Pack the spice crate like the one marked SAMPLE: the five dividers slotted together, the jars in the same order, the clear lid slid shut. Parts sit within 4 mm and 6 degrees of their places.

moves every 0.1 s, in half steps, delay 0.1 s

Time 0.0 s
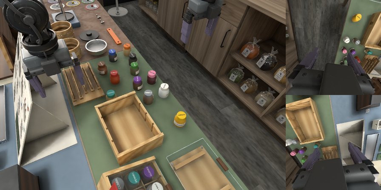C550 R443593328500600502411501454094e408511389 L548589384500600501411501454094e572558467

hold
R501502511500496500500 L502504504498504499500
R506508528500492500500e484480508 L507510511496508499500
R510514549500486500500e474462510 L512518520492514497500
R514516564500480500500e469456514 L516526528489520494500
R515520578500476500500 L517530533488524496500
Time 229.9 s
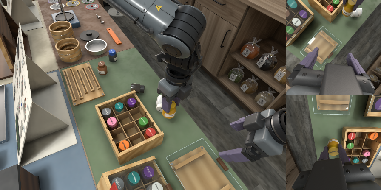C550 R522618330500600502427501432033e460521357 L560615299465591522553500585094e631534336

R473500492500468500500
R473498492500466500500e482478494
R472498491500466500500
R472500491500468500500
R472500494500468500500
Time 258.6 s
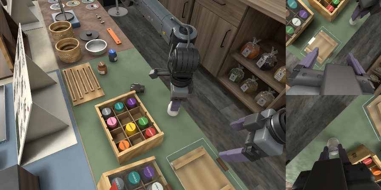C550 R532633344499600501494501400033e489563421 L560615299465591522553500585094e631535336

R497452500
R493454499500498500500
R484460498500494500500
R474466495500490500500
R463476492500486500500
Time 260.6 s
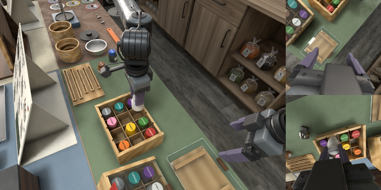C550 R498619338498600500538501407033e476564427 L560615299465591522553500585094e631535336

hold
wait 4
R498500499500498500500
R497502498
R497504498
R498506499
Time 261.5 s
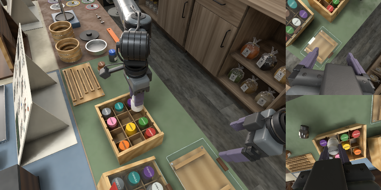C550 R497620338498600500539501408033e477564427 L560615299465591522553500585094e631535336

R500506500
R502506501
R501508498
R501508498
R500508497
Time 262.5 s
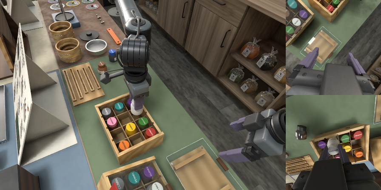C550 R497625338498600500539501408033e479564427 L560615299465591522553500585094e631535336

R500508500
R500510500
R500510500
R500510500
R500510500
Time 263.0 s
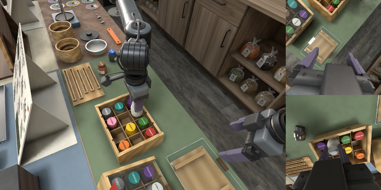C550 R497627338498600500539501408033e480564427 L560615299465591522553500585094e631535336

R500510500
R500508500
R500506500
R500506500
R500508500
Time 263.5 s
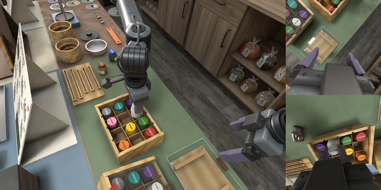C550 R497630338498600500539501408033e480564427 L560615299465591522553500585094e631535336

R500510500
R500510500
R500510500
R500510500
R500510500
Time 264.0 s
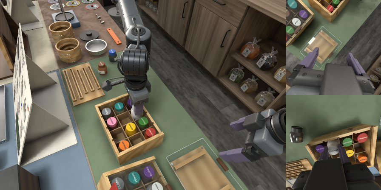C550 R497633338498600500538501408033e482564427 L560615299465591522553500585094e631535336

R500510500
R502510501
R502510501
R500510500
R500510500e511500496
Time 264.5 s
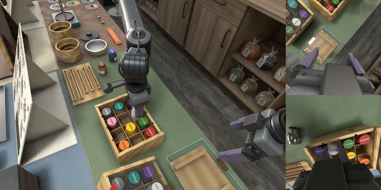C550 R497636338498600500539501408033e482564427 L560615299465591522553500585094e631535336

R500510500
R502508501
R497508500
R498506499
R500504500
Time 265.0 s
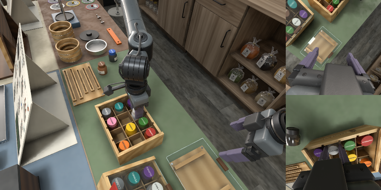C550 R497638338498600500539501408033e484564426 L560615299465591522553500585094e631535336

R500504500
R499504502
R500504500
hold
R500500500
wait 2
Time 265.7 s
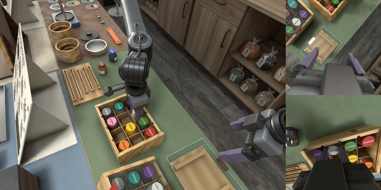C550 R497639338498600500539501408033e484563426 L560615299465591522553500585094e631535336

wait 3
R500500500500500500514
R500500500500500500505
hold
hold
R500500500500500500496
hold
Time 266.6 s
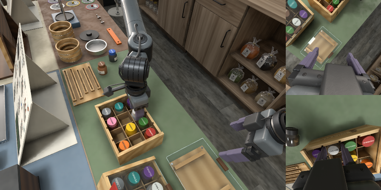C550 R497639338498600500539501408040e484564426 L560615299465591522553500585094e631535336

hold
hold
R500500500500500500496
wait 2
R498486499
R498470499
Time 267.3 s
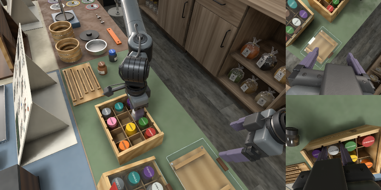C550 R497639338498600500539501408042e484564426 L560615299465591522553500585094e631535336

R499454502
R501448508500502503500
R498460526497510513500
R492480542494518521500
R491496554492522524503
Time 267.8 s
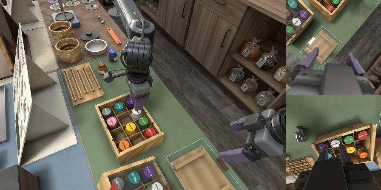C550 R496627343489599498532501405039e470563429 L560615299465591522553500585094e631535336

R493502558493522525500
R490502558495522526500
R490500558496522525500
R489500560498522526496
R490502558498522526500
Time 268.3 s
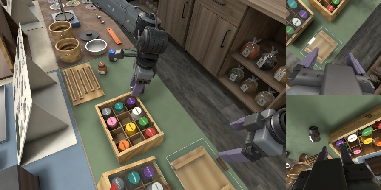C550 R494628358467594497513501401042e450558422 L560615299465591522553500585094e631535336

R493508555499522527500
R495516552502520527506
R499526540502514527500e530502458
R502534527502510524500
R503530515501506518500
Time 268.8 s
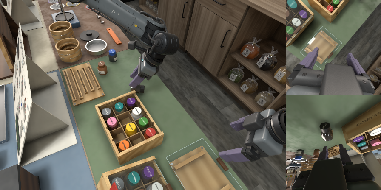C550 R492634372442582504494501400038e450556406 L560615299465591522553500585094e631535336

R503522512503504512500
R502510507502502507500
hold
hold
hold
hold
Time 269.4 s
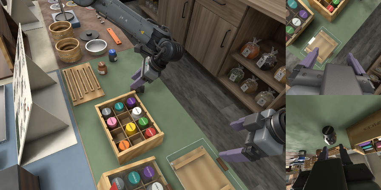C550 R492636373437578506492501400038e454557405 L560615299465591522553500585094e631535336

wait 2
R502502501500502500524
R503504502498506499500
R505504504498506499500
R505502504
R506504502
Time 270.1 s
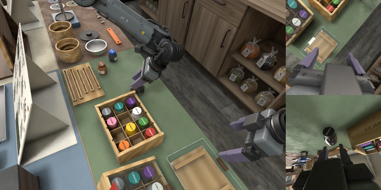C550 R493637374438578507489501401043e455557405 L560615299465591522553500585094e631535336

R506508502
R506510502
R503510502
R503510502
R505510504
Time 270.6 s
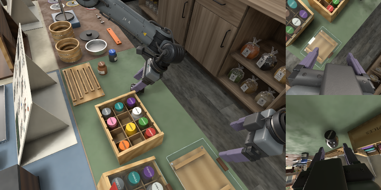C550 R494640375438578507489501401062e458558407 L560615299465591522553500585094e631535336

R506510502
R504510501
R502510501
R500512500
R500512500
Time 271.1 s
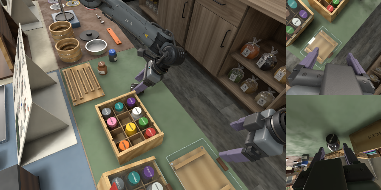C550 R495642375438578507489501401062e460559408 L560615299465591522553500585094e631535336

R500510500
R500510500
R500510500
R500510500
R500510500
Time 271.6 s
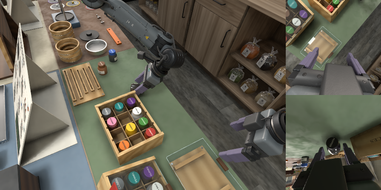C550 R495645375438578507489501401062e462560409 L560615299465591522553500585094e631535336

R500512500
R501512498
R500510500
R500506500
hold
